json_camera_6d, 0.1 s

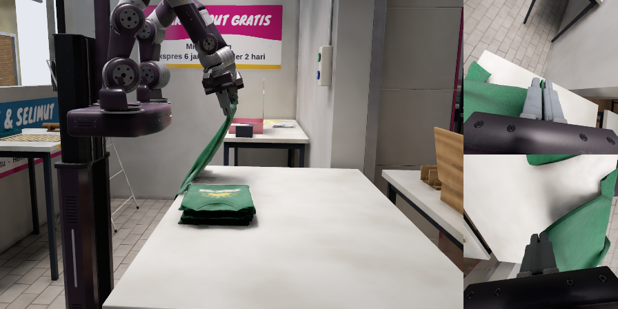R -14 -143 1432, 30 91 29, -95 27 14, 3. L 9 -216 1753, 16 61 78, 94 -33 6, 6. Base. Camera 400, 1 -98 -18
{"right": {"position": [-0.014, -0.143, 1.432], "rotation": [-0.047, 0.319, -0.947, -0.953, 0.269, 0.138], "gripper": 0.003}, "left": {"position": [0.009, -0.216, 1.753], "rotation": [-0.296, -0.721, 0.626, 0.941, -0.332, 0.063], "gripper": 0.006}, "base": [0.000, 0.000, 0.000]}

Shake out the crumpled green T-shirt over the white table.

{"right": {"position": [-0.002, -0.134, 1.433], "rotation": [-0.048, 0.310, -0.950, -0.956, 0.261, 0.134], "gripper": 0.000}, "left": {"position": [0.022, -0.207, 1.754], "rotation": [-0.284, -0.719, 0.634, 0.945, -0.321, 0.059], "gripper": 0.004}, "base": [0.000, 0.000, 0.000]}
